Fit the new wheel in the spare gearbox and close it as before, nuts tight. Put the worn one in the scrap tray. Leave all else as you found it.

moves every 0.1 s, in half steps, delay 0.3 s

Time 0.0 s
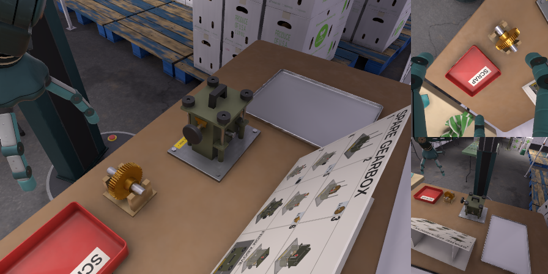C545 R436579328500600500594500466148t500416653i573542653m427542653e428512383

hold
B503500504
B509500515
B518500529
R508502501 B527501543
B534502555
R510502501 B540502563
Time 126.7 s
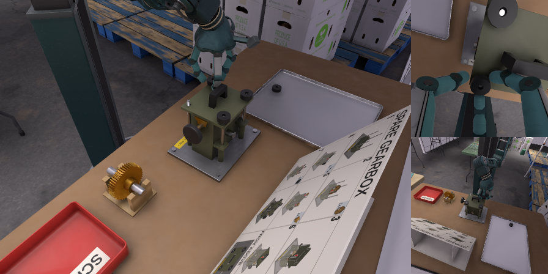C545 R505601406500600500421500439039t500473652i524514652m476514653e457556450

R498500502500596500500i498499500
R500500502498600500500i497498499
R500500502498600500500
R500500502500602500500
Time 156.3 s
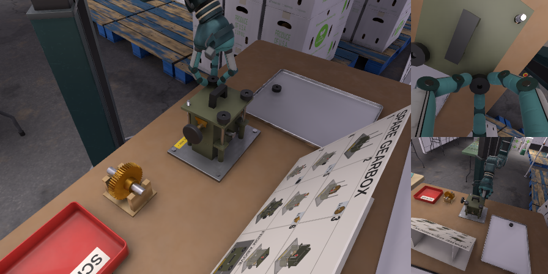C545 R505601406501600500420500560028t500478649i520511651m481511650e448558465

Rt500515494i476486486m522488488
Rt500524488i467481476m531482479
Rt500523487
R498500500500480500500
R498500500500446502500m528484480
R498500500500422502500t500524486i466480474m530483478
R498500500500414500500t500527483i462478469m534480473
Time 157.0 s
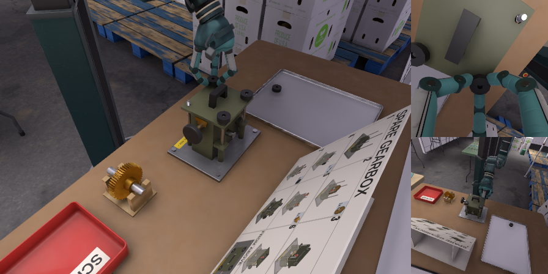C545 R505601406500600500418500558023t500480649i518511650m483510649e448558464

R498500498502414500500t500531479i459476463m537479467
R498500498502414500500t500532478i458475460m538478465
R498500498500414500500
R500500498502414500500
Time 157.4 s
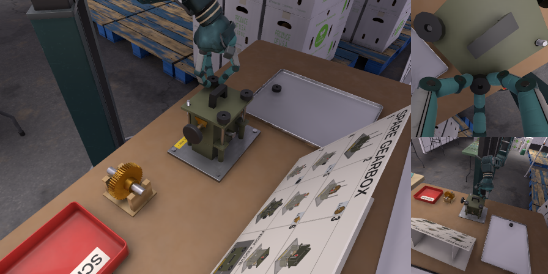C545 R505601406500600500400500504023t500481649i518511650m484509649e451557459

R500500498502432500500
R500500498502466500500
hold
hold
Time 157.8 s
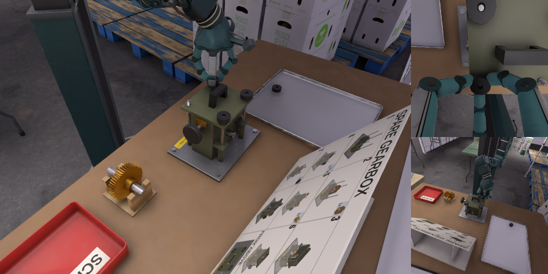C545 R505601406500600500417500445023t500481649i518511650m484509649e456556451

Rt500525485i465480473m531482476
Rt500509496i486492494m512493494
Rt500499500i500500501m500500501
Rt500499500i501500500m499500500
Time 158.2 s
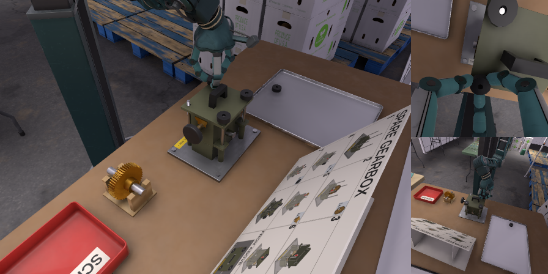C545 R505601406500600500422500438023t500481649i519511650m483510649e457555450

R502500500500502500500
R502500500500516500500
R502500498500534500500
R500500500500564500500
R498500500500590500500t500501499m502499499
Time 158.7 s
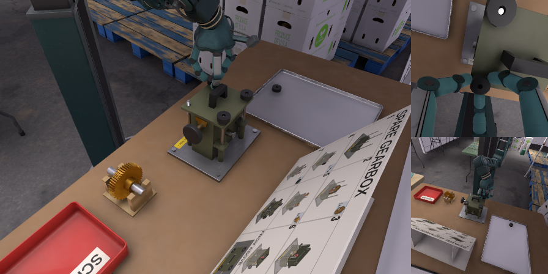C545 R505601406500600500419500442028t500478649i520512651m481511650e456556450

R498502500498600500500
R500502500498600500500t500502499m502499499
R500500500498600500500t500503499m502499499
R500500500498594498500i498499499m503498499
